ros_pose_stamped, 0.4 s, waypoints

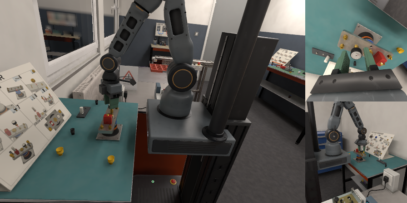R 345 -28 131, 0 0 -100, -58 81 0, 40. Base. Camera 233 634 480, -10 -89 -44, -99 6 10
pose: {position: {x: 0.3453, y: -0.0280, z: 0.1314}, orientation: {x: -0.307, y: 0.952, z: 0.000, w: 0.001}}
gripper: {position: 0.0402}
base: {forward: 0.0000, left: 0.0000, turn_left: 0.000}

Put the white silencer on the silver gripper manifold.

pose: {position: {x: 0.3864, y: -0.0509, z: 0.1508}, orientation: {x: -0.502, y: 0.865, z: 0.000, w: 0.003}}
gripper: {position: 0.0373}
